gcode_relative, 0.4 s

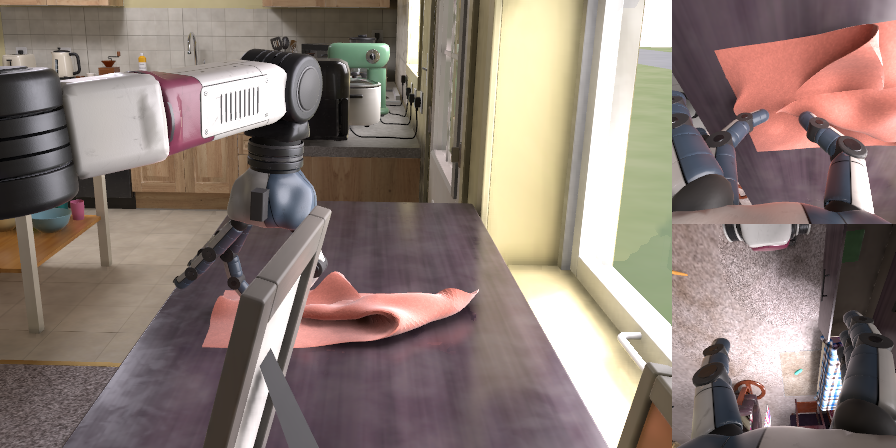R 454 73 1229, 0 0 -100, 0 100 0, 126, tips 0 -75 145, 23 74 147, 0 74 147, -23 74 147. L -143 722 1080, -2 -6 -100, 21 98 -6, 34, tips 0 27 145, 23 -102 129, 0 -25 146, -23 -98 133. Camera 606 828 1382, -96 -4 -28, -4 100 1

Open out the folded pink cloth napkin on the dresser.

T2 G91 G1 X-0.2 Y0.0 Z-5.1 A0.0 B0.0 C0.0 S34.1
